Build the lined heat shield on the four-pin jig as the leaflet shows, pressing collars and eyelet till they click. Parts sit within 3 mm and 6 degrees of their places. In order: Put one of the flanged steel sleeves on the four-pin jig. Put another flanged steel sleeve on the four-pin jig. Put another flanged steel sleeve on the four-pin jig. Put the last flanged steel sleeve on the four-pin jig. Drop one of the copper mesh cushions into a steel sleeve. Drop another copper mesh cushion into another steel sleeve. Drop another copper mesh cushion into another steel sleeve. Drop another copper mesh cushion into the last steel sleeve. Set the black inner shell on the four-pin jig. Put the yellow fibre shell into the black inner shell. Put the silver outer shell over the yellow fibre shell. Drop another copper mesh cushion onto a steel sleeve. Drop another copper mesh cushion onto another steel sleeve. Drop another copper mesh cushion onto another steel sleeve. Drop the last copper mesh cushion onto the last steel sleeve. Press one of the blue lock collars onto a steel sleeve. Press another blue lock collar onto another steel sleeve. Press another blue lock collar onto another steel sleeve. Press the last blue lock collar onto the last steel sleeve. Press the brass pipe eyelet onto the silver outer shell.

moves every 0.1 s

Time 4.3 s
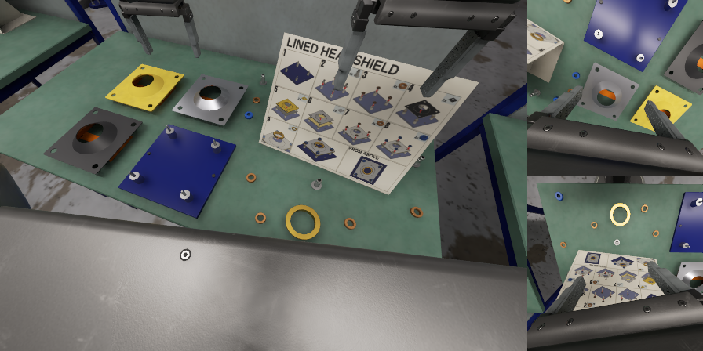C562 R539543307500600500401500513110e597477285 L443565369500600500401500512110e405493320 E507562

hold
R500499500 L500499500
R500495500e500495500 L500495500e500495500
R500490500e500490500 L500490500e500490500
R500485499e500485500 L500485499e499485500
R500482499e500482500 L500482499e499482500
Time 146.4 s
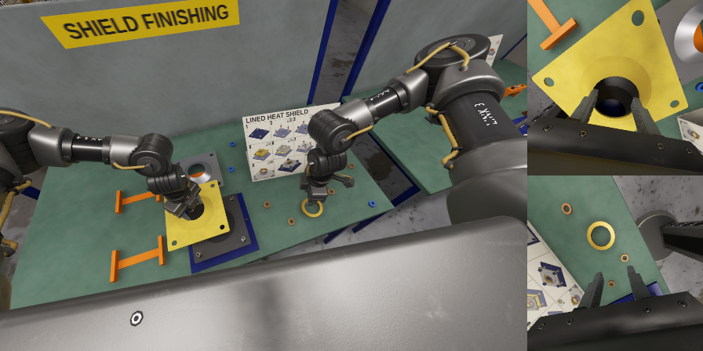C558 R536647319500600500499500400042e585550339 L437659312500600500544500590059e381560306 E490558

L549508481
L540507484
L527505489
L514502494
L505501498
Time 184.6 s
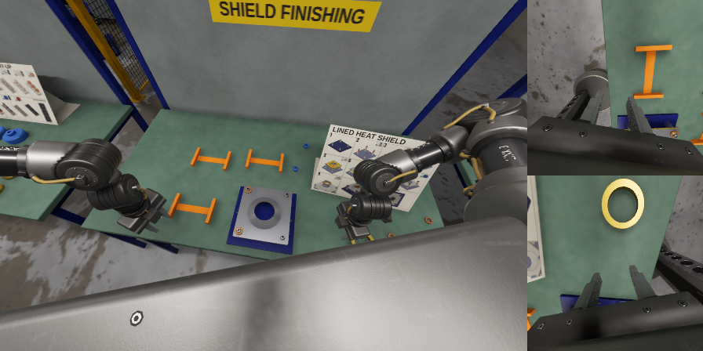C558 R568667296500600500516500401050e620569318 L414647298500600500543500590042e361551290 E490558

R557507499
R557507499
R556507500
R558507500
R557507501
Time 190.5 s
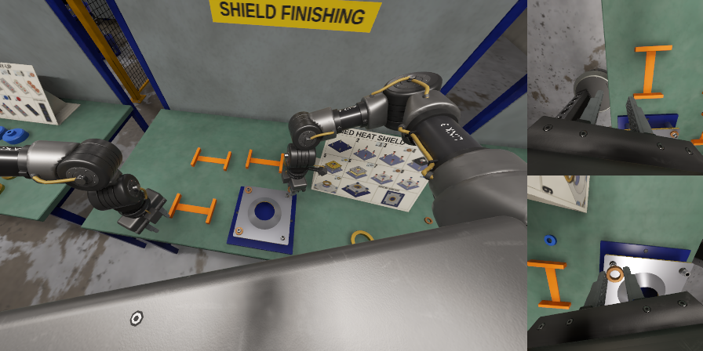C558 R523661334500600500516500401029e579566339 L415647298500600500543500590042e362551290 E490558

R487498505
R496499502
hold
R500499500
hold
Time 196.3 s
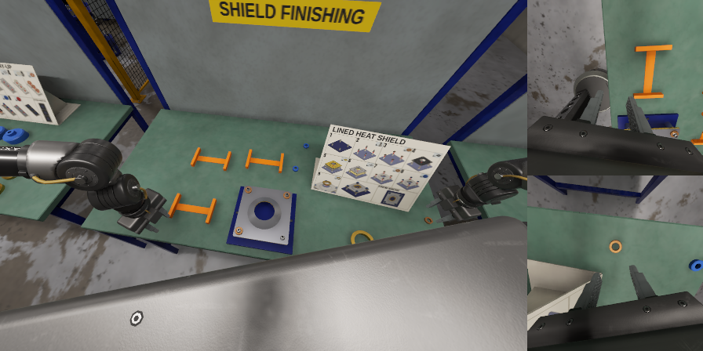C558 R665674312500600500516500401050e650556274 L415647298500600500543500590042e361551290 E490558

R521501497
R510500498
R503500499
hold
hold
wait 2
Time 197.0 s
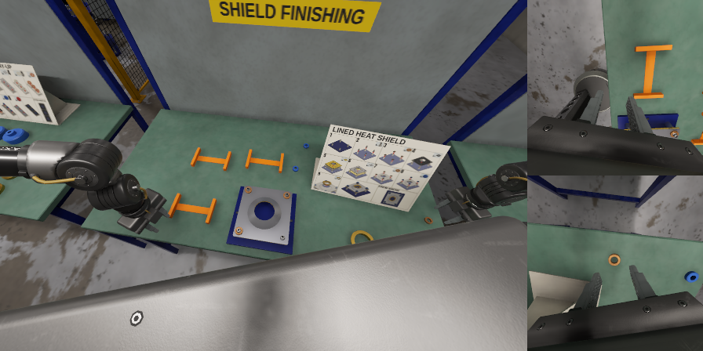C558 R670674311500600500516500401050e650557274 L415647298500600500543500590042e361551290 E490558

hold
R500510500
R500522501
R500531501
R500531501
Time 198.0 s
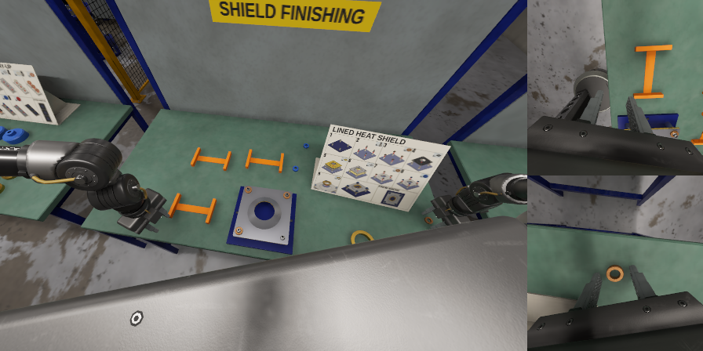C558 R670691312500600500516500401050e644569285 L415647298500600500543500590042e361551290 E490558

hold
R500500499500500500460
R500500500500500500460
R500500500500500500460
R500500500500500500460
R500500500500500500467
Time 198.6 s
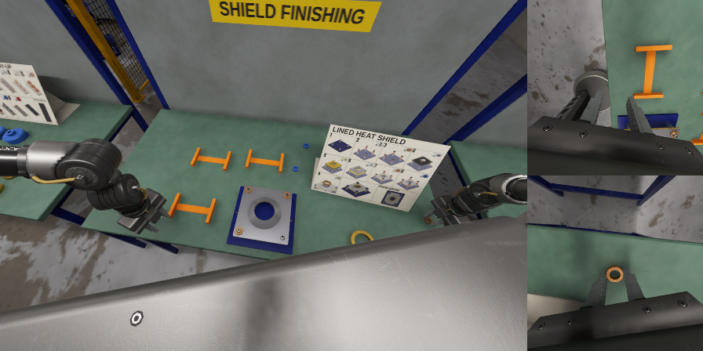C558 R670691312500600500516500401029e644569285 L415647298500600500543500590042e361551290 E490558

R500500500
R500498500
R500489500
R498479499
R487469498
R474466496
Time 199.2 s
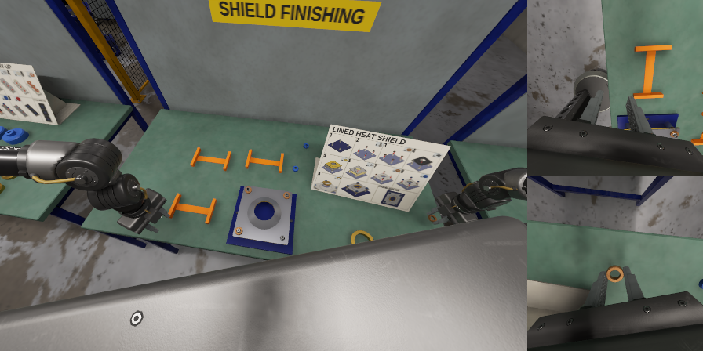C558 R669684311500600500516500401029e647563280 L414647298500600500543500590042e361551290 E490558

R459474494500499500500
R449485493500498500500
R445492493499498501500
R445494493499498501500
R444494493500498501500
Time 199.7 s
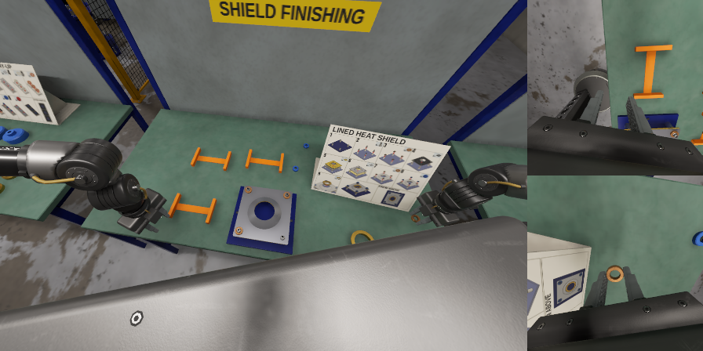C558 R644675309500600500519500402029e651556273 L415647298500600500543500590042e361551290 E490558

R445494492
R444493492500498500500
R445493492
R444493493500498501500
R445494493500498501500
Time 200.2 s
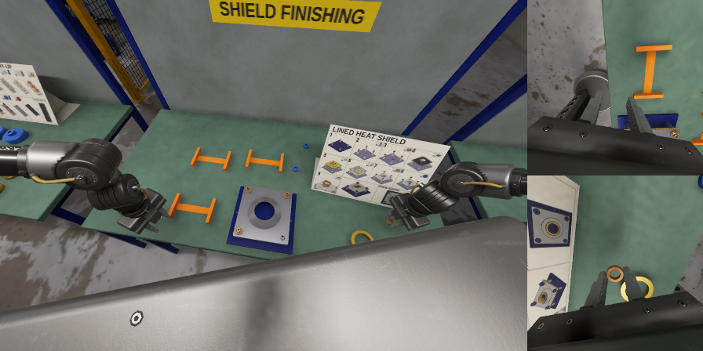C558 R613672305500600501522501402029e649558277 L415647298500600500543500590042e361551290 E490558

R445494492
R445494492499498500500
R445493492499498500500e478515541
R445493492500498500500
R445493493500498500500
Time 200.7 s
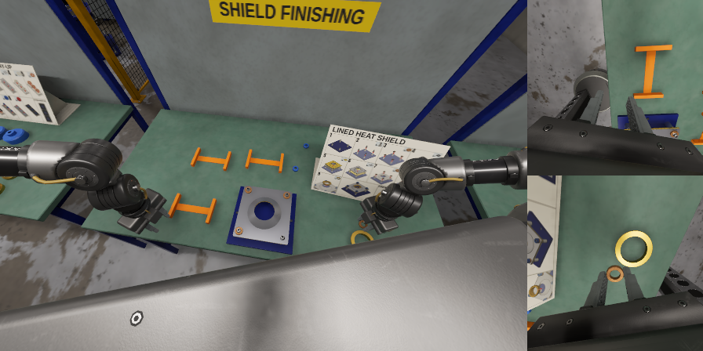C558 R588669301500600500525500403029e640565295 L415647298500600500543500590042e361551290 E490558

R445494493
R445494493499498500500
R445494493e437515557
R444493492500498500500e425510558
R444493492e417508552
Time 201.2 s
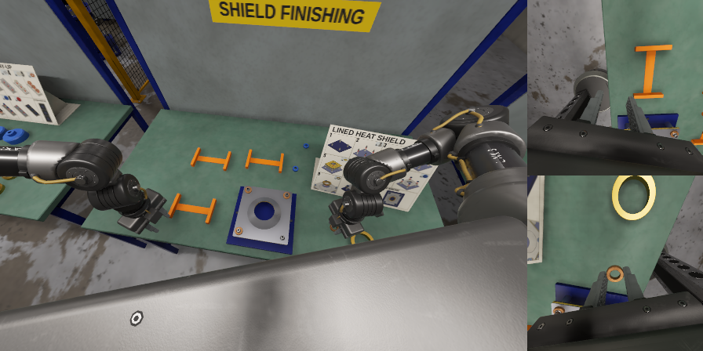C558 R560666298500600500528500404029e612574322 L414647298500600500543500590042e361551290 E490558

R445493492500498500500e413503543
R446493492e411497534
R445493492500499500500e407488528
R446493492499499500500e413486516
R445493492499498500500
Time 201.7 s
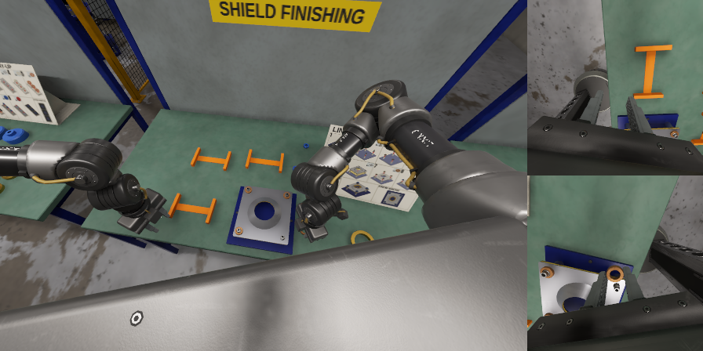C558 R532662294500600500531500405029e567571339 L415647298500600500543500590042e361551290 E490558

R448494492499498500500
R459495494e448489498
R472496496500499500500e460484498
R486498498e478488499
R495499499
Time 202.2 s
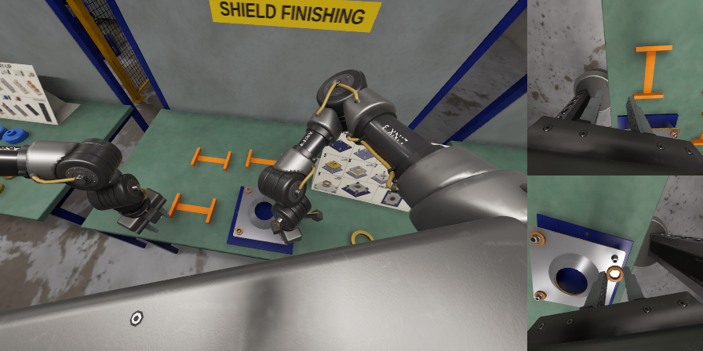C558 R514660292500600500533500406029e543566340 L415647298500600500543500590042e361551290 E490558

R500500500500500501500
hold
R500500500
hold
hold
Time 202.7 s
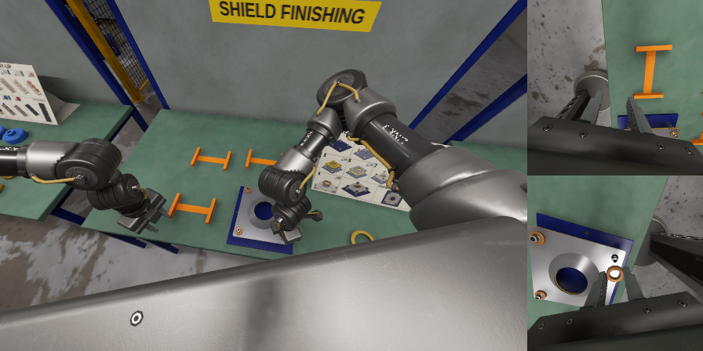C558 R513660292500600500533500406029e543566340 L415647298500600500543500590042e361551290 E490558

hold
hold
R502510500
R503521500
R503527500
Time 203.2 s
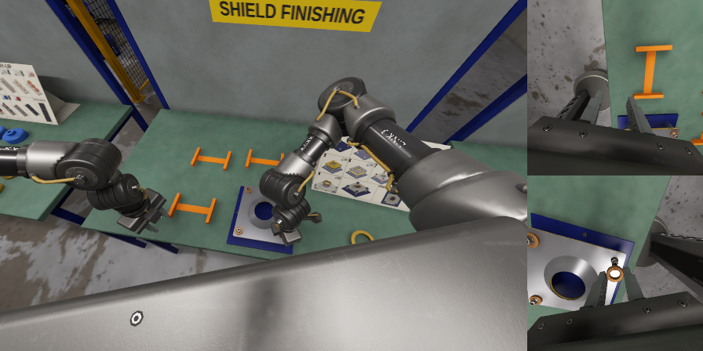C558 R514664292500600500533500406029e544569339 L415647298500600500543500590042e361551290 E490558

R502526500
R501521500
R500515500
R500513500
R500513500
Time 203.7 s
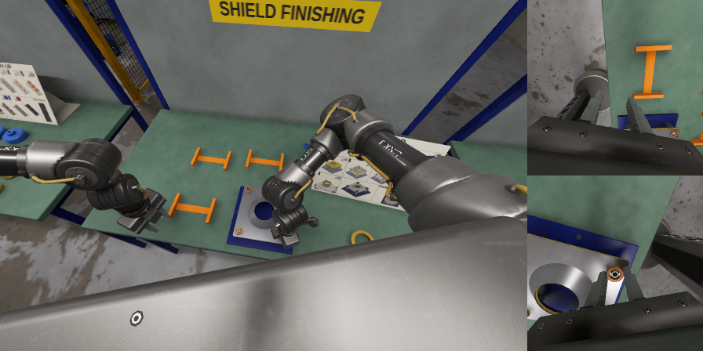C558 R514675292500600500533500406029e548579337 L415647298500600500543500590042e361551290 E490558

R500510500
hold
hold
R500500499
hold
hold
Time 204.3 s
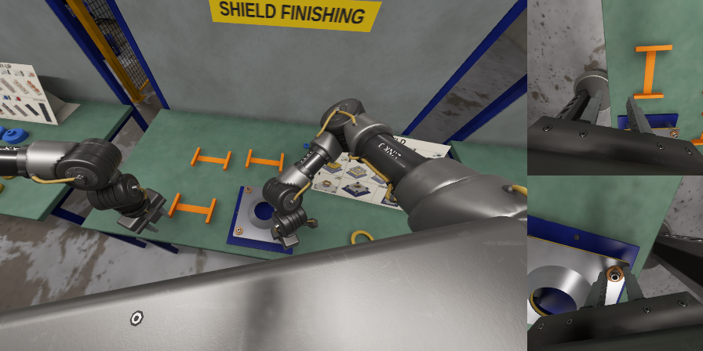C558 R514676292500600500533500406029e549581336 L415647298500600500543500590042e361551290 E490558

hold
R501500500500500500514
R500500500500500500513
R500500500
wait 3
R501494500
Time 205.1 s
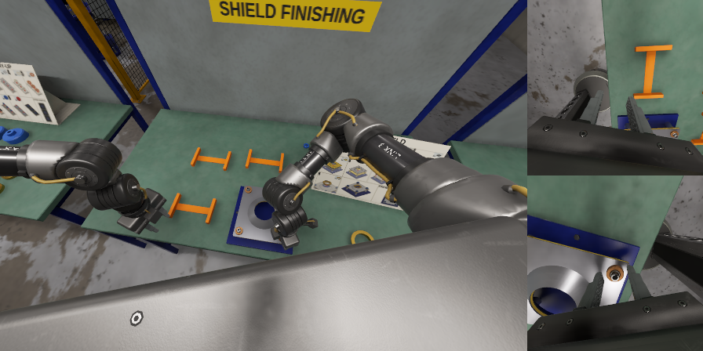C558 R514676292500600500533500406042e549581336 L415647298500600500543500590042e361551290 E490558

R501484500
R506474501500500500508e495476506
R518467502
R532470503
R546483503
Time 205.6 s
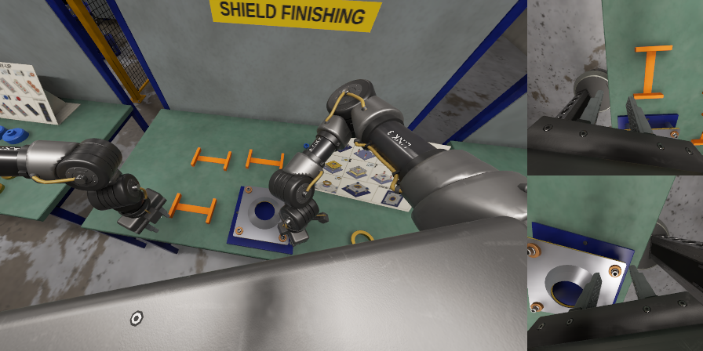C558 R521664293500600500533500406050e552570340 L415647298500600500543500590042e362551290 E490558

R554495503
R557503501
R556506499
R554508498e583512475
R554508497e588510465
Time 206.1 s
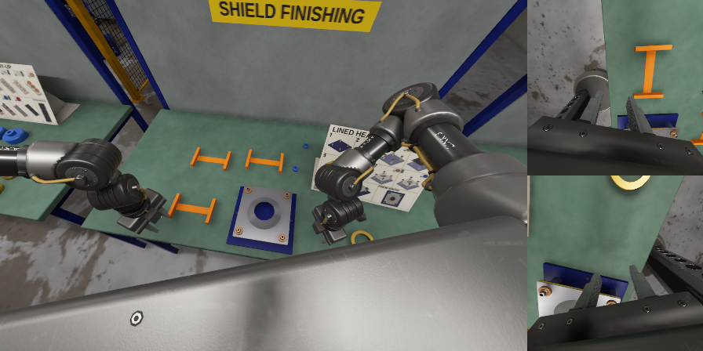C558 R545664293499600499533500406050e588572335 L414647298500600500543500590042e361551290 E490558

R555508496e590504455
R555508494501500500500
R555507492
R554506489
R554505487
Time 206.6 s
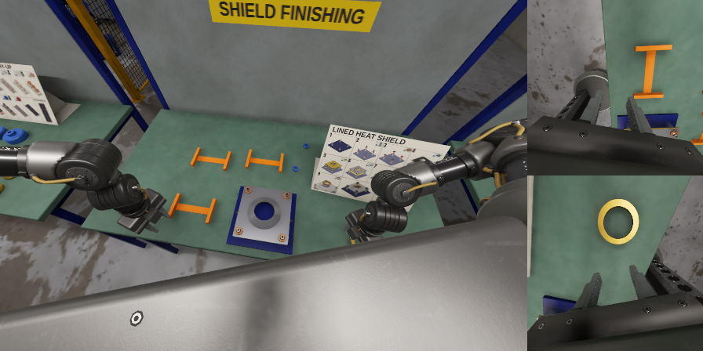C558 R576669289500600500533500406050e630571307 L414647298500600500543500590042e361551290 E490558

R553504485
R553503484
R552503483
R552503482
R552503482
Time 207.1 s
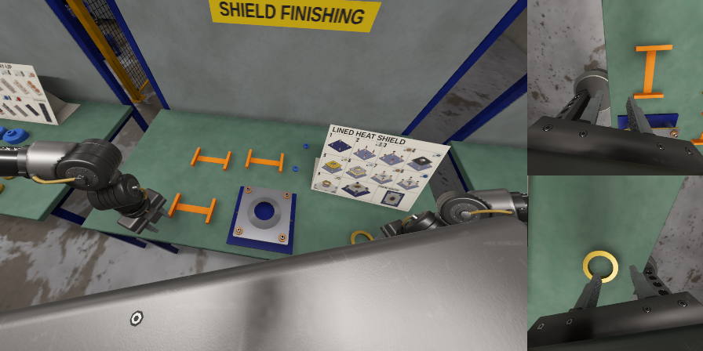C558 R603671281500600500533500406050e650558273 L414647298500600500543500590042e361551290 E490558

R552502482
R552503482
R552503482
R552503482
R551503482
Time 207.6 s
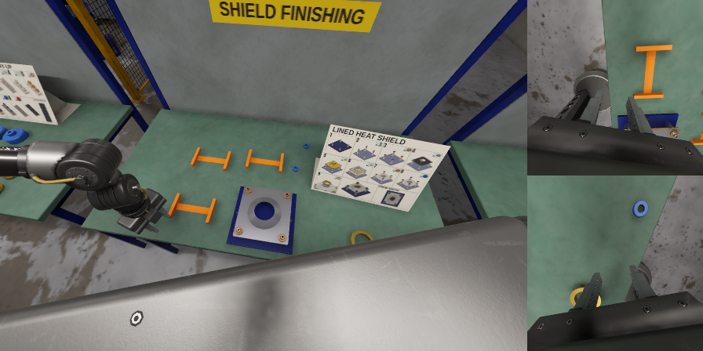C558 R630672271499600500533500406050e654546254 L415647298500600500543500590042e361551290 E490558

R552503482500500499500
R552503482
R544502485
R532502489
R520501493
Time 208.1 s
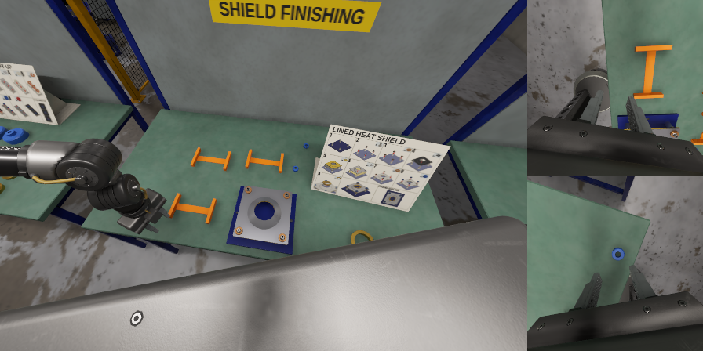C558 R653674263500600500533500406050e654542250 L414647298500600500543500590042e361551290 E490558

R510500497
R503500499
hold
hold
hold
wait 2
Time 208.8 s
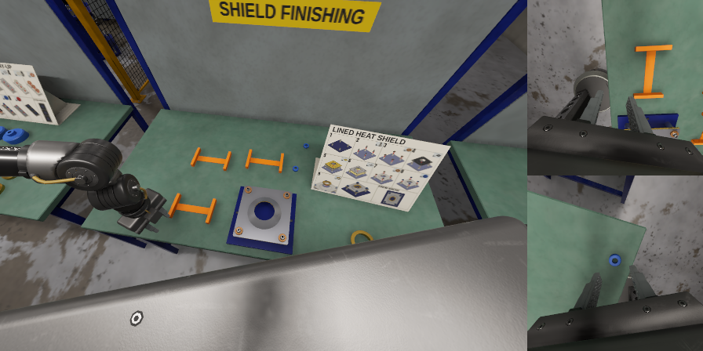C558 R655674262500600500533500406050e654542250 L415647298500600500543500590042e361551290 E490558

R500510500e500508512
R500521500e498518524
R500530501e498526532
R500532501
R500529500
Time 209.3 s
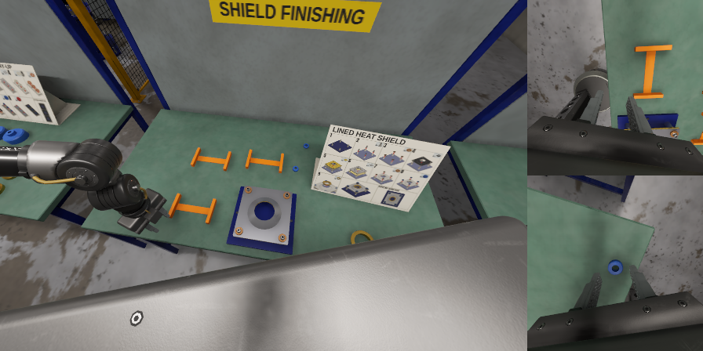C558 R655686262500600500533500406050e653552260 L414647298500600500543500590042e361551290 E490558

R500523499
R499514498500500500500
R499506500
hold
hold
R500500500500500500460
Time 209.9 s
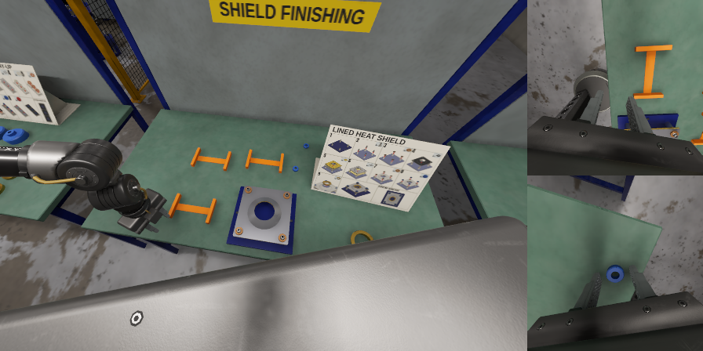C558 R655692262500600500533500406050e652559265 L415647298500600500543500590042e361551290 E490558

R500500500500500500460
R500500499500500500460
hold
hold
hold
R500500500500500500460
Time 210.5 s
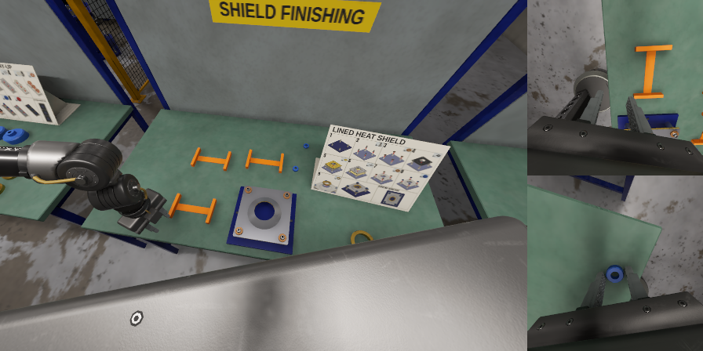C558 R655692262500600500533500406029e652559265 L415647298500600500543500590042e361551290 E490558

R500500500500500500471
R500498500
R500489500
R498478501
R490467505e505467482 Le500500501
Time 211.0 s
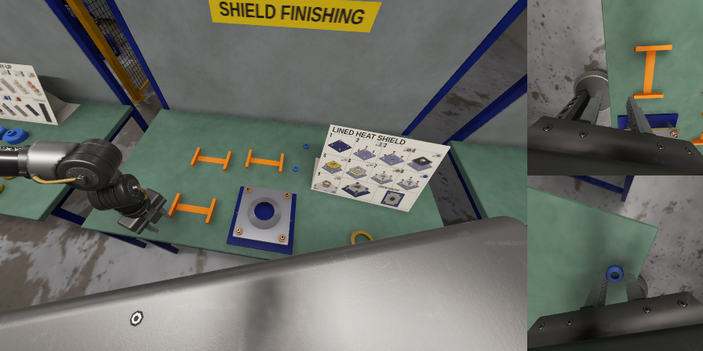C558 R655689262500600500533500406029e653554262 L414647298500600500543500590042e361551290 E490558

R479461510e503463481
R467465515
R456474521
R451482523
R451485523
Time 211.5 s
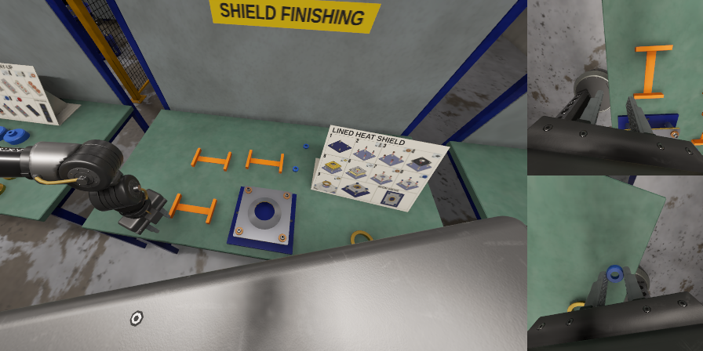C558 R641673269500600500533500406029e654543257 L415648298500600500543500590042e361552291 E490558

R450488523
R449491523
R449493523
R448495523
R448497523
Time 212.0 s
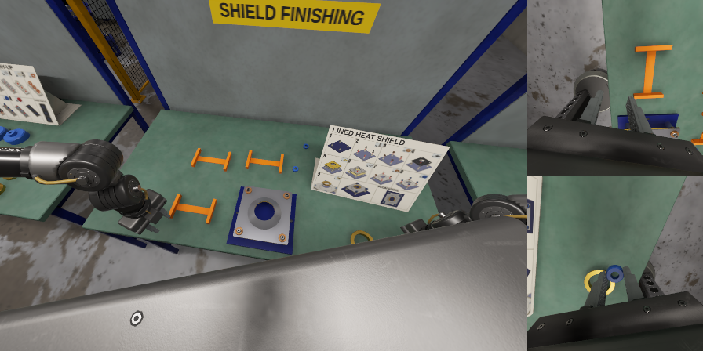C558 R612668282500600500533500406029e653552265 L415648298500600500543500590042e361552290 E490558

R448497523
R449497522
R448497522
R448497522
R449497523
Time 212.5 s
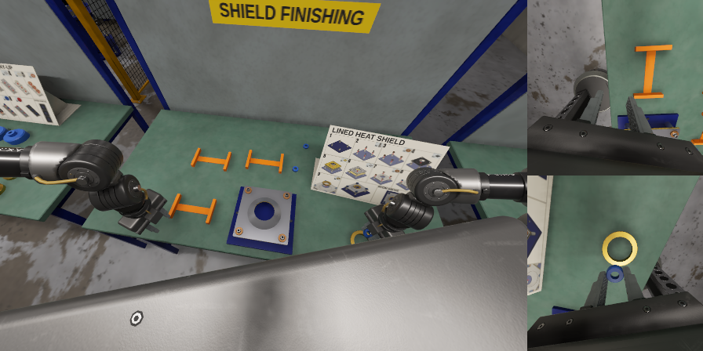C558 R586666294500600500533500406029e642571288 L414648298500600500543500590042e361552290 E490558

R448497523e454526562
R448497522e449513565
R448497522e442501565
R448496522e438489561
R448496522e435482555
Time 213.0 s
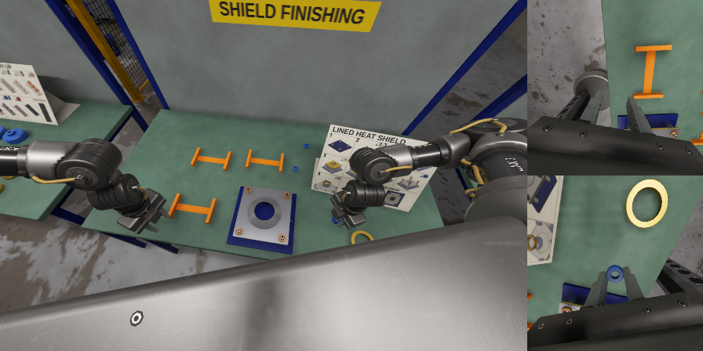C558 R560664305500600500533500406029e615575319 L415647298500600500543500590042e361551290 E490558

R448496522e437482545
R449497522e443488533
R449497522e447494524
R450496522e450494519
R449496522e447486518
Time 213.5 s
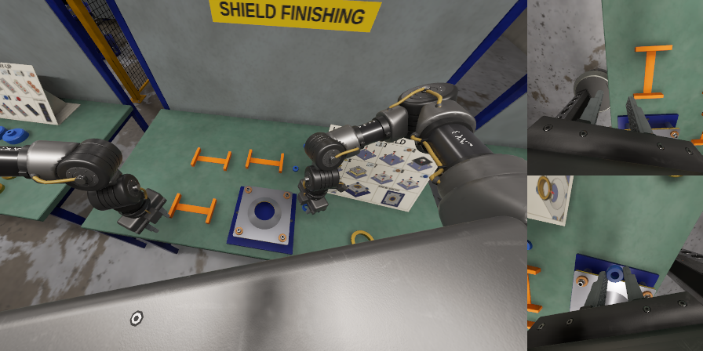C558 R534662317500600500533500406029e586569336 L415647298500600500543500590042e361551290 E490558

R448497523e448487514
R448497523e452492509
R449497522e455496505
R450497523e456495503
R450497523
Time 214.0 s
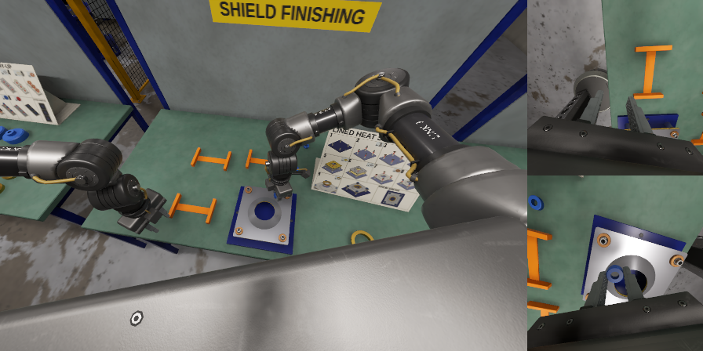C558 R508661329500600500533500406029e561565341 L415647298500600500543500590042e361551290 E490558

R449497523
R450497522
R452498521
R462498517
R474499511
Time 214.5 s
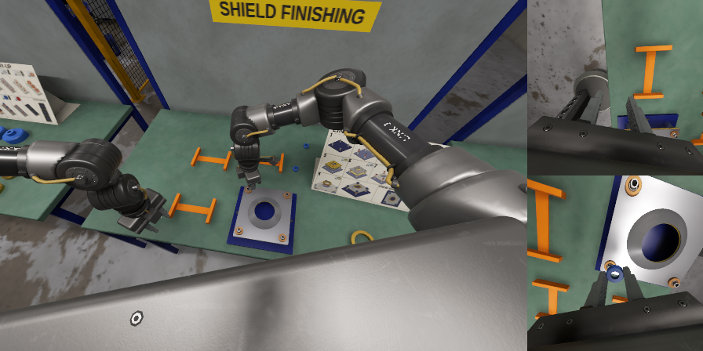C558 R485660340500600499533499406029e538564339 L415647298500600500543500590042e361551290 E490558

R487499506
R495500503
hold
hold
hold
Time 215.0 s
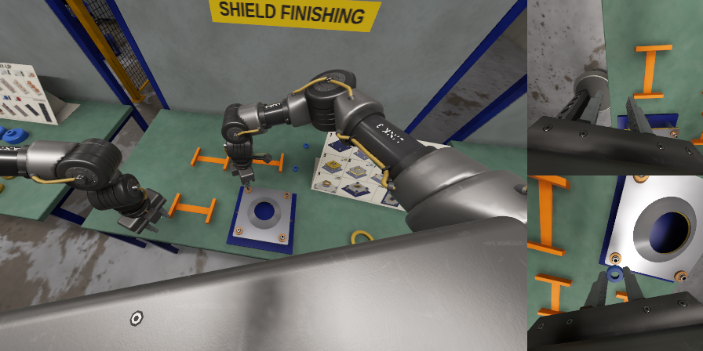C558 R480660342500600500533500406029e534564338 L415647298500600500543500590042e361551290 E490558

hold
hold
hold
R502509500
R503518499
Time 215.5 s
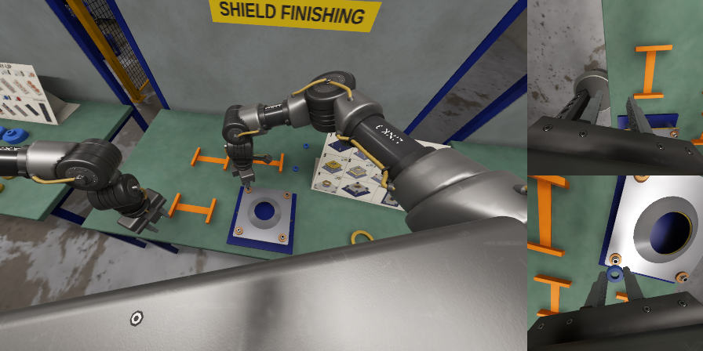C558 R480662342500600500533500406029e534565338 L415647298500600500543500590042e361551290 E490558

R503524499
R502524500
R501521500
R500516500
R500511500
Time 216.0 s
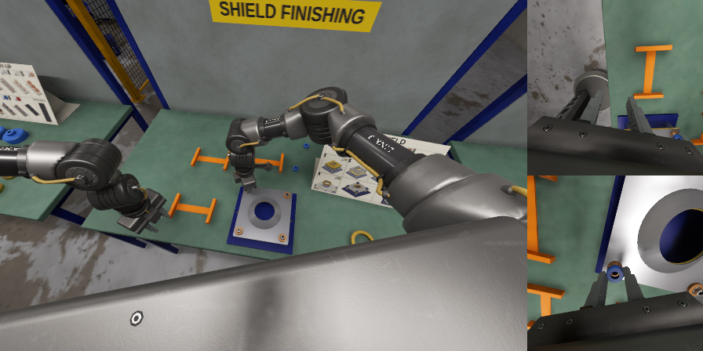C558 R481672342500600500533500406029e533573336 L415647298500600500543500590042e361551290 E490558

R501509500
R500509500
R500509500
hold
hold
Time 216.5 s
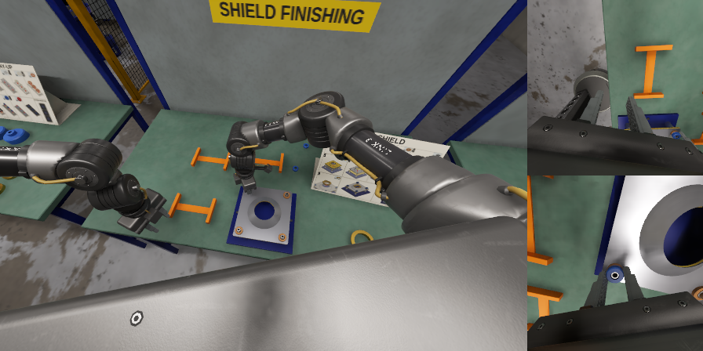C558 R481675343500600501533501406029e532575336 L415647298500600500543500590042e361551291 E490558

R501501500e500497501
R501497500
R501495500
R501494500
hold
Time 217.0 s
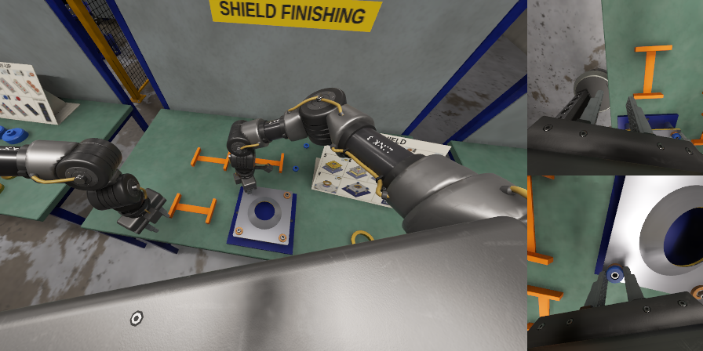C558 R481674342500600500533500406029e533573335 L415647298500600500543500590042e361551290 E490558

hold
hold
hold
R501502500
R501504500
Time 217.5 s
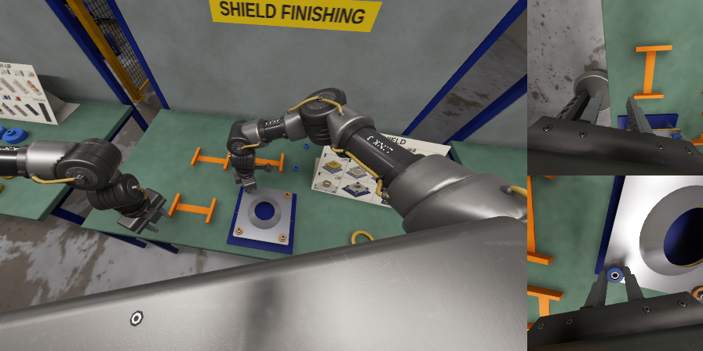C558 R481674342500600500533500406029e533573335 L415647298500600500543500590042e361551290 E490558

R501504500
R501501500500500500514
R501500500500500500513
hold
hold
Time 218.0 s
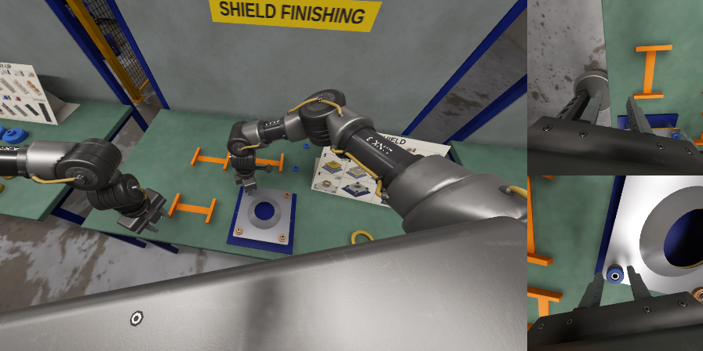C558 R481675342500600500533500406042e533574335 L415647298500600500543500590042e361551290 E490558

R499499499
R499494499
R500487499
R501478500
R500473500
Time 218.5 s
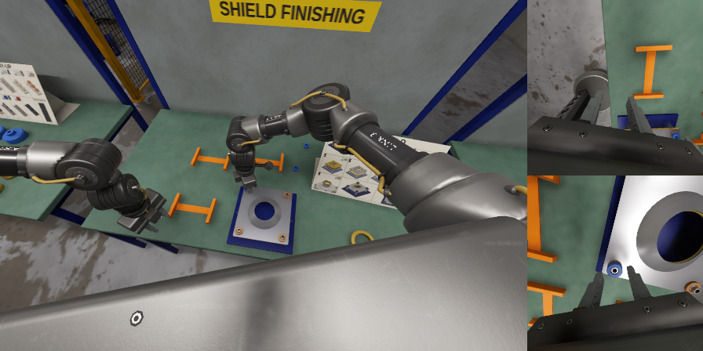C558 R481668342500600500533500406042e534571336 L415647298500600500543500590042e361551290 E490558

R500476500
R500483500
R500491500
hold
hold
hold
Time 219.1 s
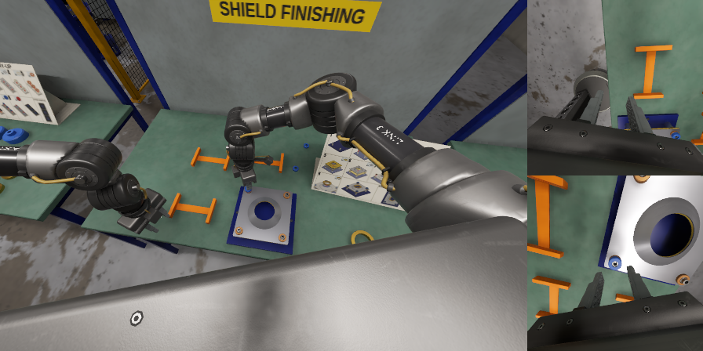C558 R481662342500600500533500406042e535566338 L415647298500600500543500590042e361551290 E490558

B504500500
B516500500
B531500500
B543500501
B548500501
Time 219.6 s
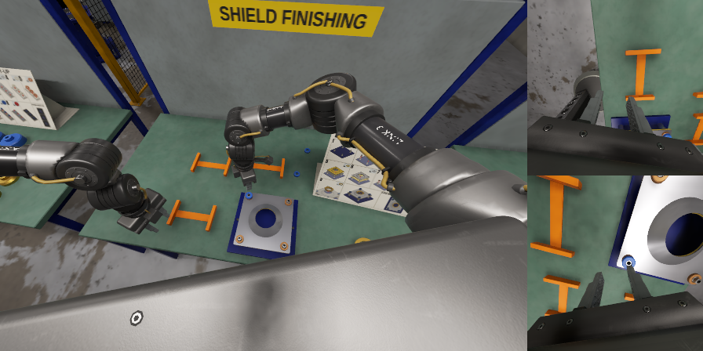C558 R481662343500600501533501406042e535566340 L414646299500600501543499590042e361551292 E490558

B543500501
B532500501
B516500501
B504500503
B499500509
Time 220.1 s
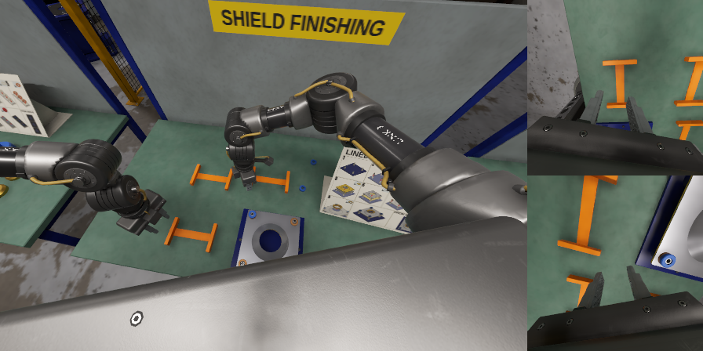C559 R481663339500600499533499406042e536566333 L415647295500600499543501590042e362551285 E490558

B499500518
B499500527
L498502505 B500500536
R497505507 B500500544
B501500551
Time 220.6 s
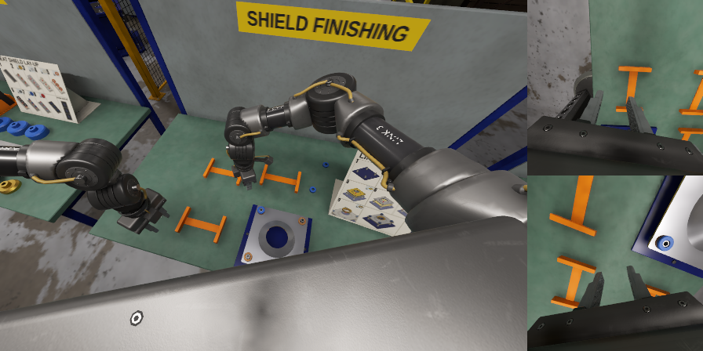C558 R481663342500600500533500406042e535566337 L414647297500600500543500590042e361551289 E490558

L499499497 B500500557
B500500565
B499500570
R499500500 B500500573
B500500576
